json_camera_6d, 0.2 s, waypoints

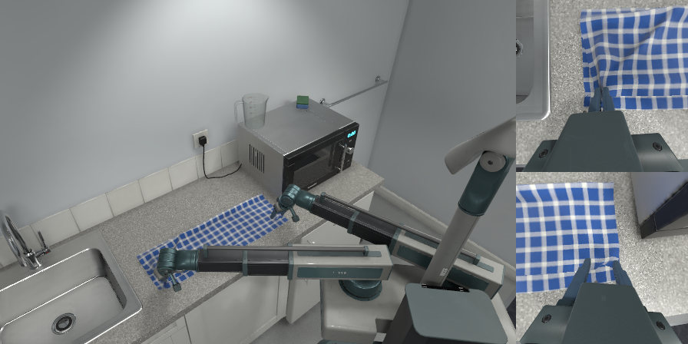R 89 199 1620, -20 45 87, 90 -28 35, 42. L -362 410 1355, -27 50 83, 76 -42 50, 3. Camera 2107, 0 -78 -62
{"right": {"position": [0.089, 0.199, 1.620], "rotation": [-0.398, -0.847, 0.351, 0.895, -0.276, 0.350], "gripper": 0.042}, "left": {"position": [-0.362, 0.410, 1.355], "rotation": [-0.596, -0.758, 0.264, 0.758, -0.422, 0.498], "gripper": 0.003}}

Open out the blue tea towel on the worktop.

{"right": {"position": [0.089, 0.205, 1.625], "rotation": [-0.412, -0.808, 0.421, 0.896, -0.277, 0.346], "gripper": 0.042}, "left": {"position": [-0.362, 0.410, 1.355], "rotation": [-0.596, -0.759, 0.263, 0.757, -0.422, 0.498], "gripper": 0.004}}
